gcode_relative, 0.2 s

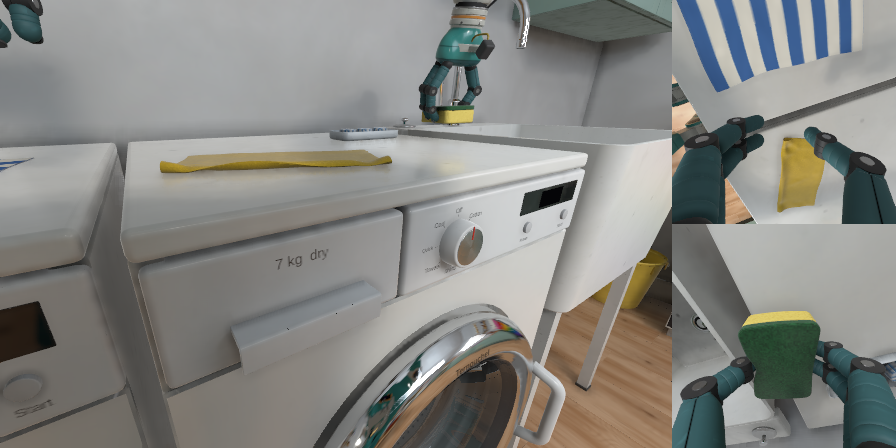R 615 -596 55, 19 -5 -98, 27 96 0, 46, tips 0 -31 145, 12 31 146, -12 31 146. L 528 21 126, 18 -6 -98, 93 -31 19, 44, tips 0 31 145, 12 -30 147, -12 -30 146. Camera 170 -49 64, 79 -50 -35, -53 -85 0

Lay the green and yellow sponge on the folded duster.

T1 G91 G1 X0.1 Y0.0 Z8.9 A0.0 B0.0 C0.0 S32.3
T1 M100 (thumb) 0.0 -2.4 0.6
T1 M100 (index) 0.0 1.6 0.8
T1 M100 (middle) 0.0 1.2 0.9
T2 G91 G1 X0.0 Y0.0 Z0.0 A0.0 B0.0 C0.0 S43.9
